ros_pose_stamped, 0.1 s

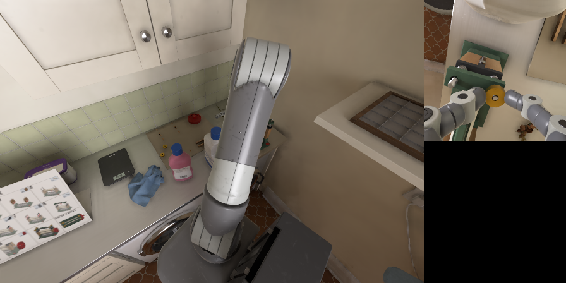R 330 -489 224, 2 0 -100, 100 -5 2, 21, tips 0 -23 175, 30 120 161, 0 21 177, -30 117 164. Base. Head -49 49. Camera -9 98 862, 43 -49 -76, -75 -66 0
pose: {position: {x: 0.3297, y: -0.4895, z: 0.2238}, orientation: {x: 0.726, y: 0.688, z: 0.008, w: 0.008}}
gripper: {position: 0.0213}
thumb: {thumb_x: 0.0000, thumb_y: -0.0234, thumb_z: 0.1752}
index: {index_x: 0.0303, index_y: 0.1200, index_z: 0.1609}
middle: {middle_x: 0.0000, middle_y: 0.0212, middle_z: 0.1773}
ring: {ring_x: -0.0303, ring_y: 0.1168, ring_z: 0.1638}
base: {forward: 0.0000, left: 0.0000, turn_left: 0.000}
head: {pan: -0.849, tilt: 0.860}

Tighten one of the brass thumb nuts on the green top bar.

pose: {position: {x: 0.3295, y: -0.4893, z: 0.2247}, orientation: {x: 0.856, y: 0.517, z: 0.006, w: 0.011}}
gripper: {position: 0.0063}
thumb: {thumb_x: 0.0000, thumb_y: -0.0138, thumb_z: 0.1726}
index: {index_x: 0.0303, index_y: 0.1120, index_z: 0.1667}
middle: {middle_x: 0.0000, middle_y: 0.0068, middle_z: 0.1726}
ring: {ring_x: -0.0303, ring_y: 0.1108, ring_z: 0.1677}
head: {pan: -0.847, tilt: 0.861}
